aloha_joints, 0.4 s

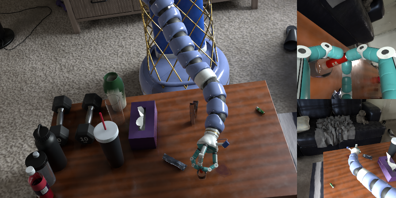R joints -58 16 18 6 -58 -17 153, 991 11 83, 88 -42 -24, -26 -83 48, 8, tips 0 -14 131, 7 4 131, -12 7 131. Torso joints 184. Camera 1875 -18 1404, -70 -9 -71, 2 99 -15
[-1.020, 0.283, 0.307, 0.104, -1.014, -0.293, 2.667, 0.06, 0.000, -0.014, 0.131, 0.007, 0.004, 0.131, -0.012, 0.007, 0.131, 0.184]

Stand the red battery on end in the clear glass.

[-0.983, 0.286, 0.281, 0.099, -1.070, -0.291, 2.708, 0.00, 0.000, -0.008, 0.127, 0.002, 0.002, 0.128, -0.004, 0.000, 0.125, 0.185]
